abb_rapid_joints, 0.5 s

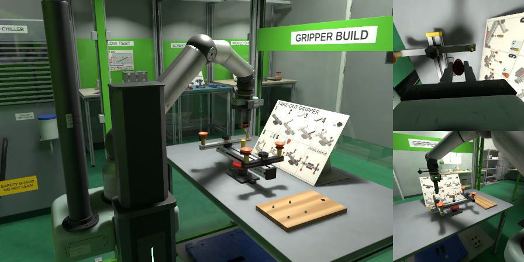R joints 83 42 24 73 -16 69 -59, 266 -574 191, 0 1 -100, 1 -100 -1, 25. Torso joints 521. Base. Camera -831 186 518, 87 -42 -26, -44 -90 -1
MoveAbsJ [82.6,41.9,23.8,72.9,-16.5,69.1,-59.0], vmax, fine, tool0;
g_MoveTo 24.9;
Set_torso [521.3];
Set_base [0.0,0.0,0.0];

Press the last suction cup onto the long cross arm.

MoveAbsJ [79.1,49.4,23.1,59.3,-18.0,74.4,-59.3], vmax, fine, tool0;
g_MoveTo 15.2;
Set_base [0.2,0.0,0.0];
